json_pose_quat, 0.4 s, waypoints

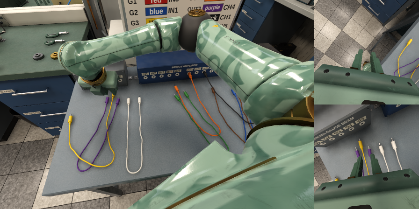R 532 -92 85, 28 -20 -94, -61 -80 -1, 23. L 466 317 152, 33 0 -94, 1 -100 0, 23. Base. Head -35 53. Camera 140 -42 473, 49 -34 -80, -57 -82 0
{"right": {"position": [0.532, -0.092, 0.085], "rotation": [0.052, 0.932, -0.315, 0.168], "gripper": 0.023}, "left": {"position": [0.466, 0.317, 0.152], "rotation": [0.002, -0.985, -0.003, -0.170], "gripper": 0.023}, "base": [0.000, 0.000, 0.000], "head": [-0.604, 0.929]}

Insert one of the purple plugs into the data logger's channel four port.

{"right": {"position": [0.521, -0.091, 0.086], "rotation": [0.058, 0.930, -0.323, 0.166]}, "base": [0.000, 0.000, 0.001]}
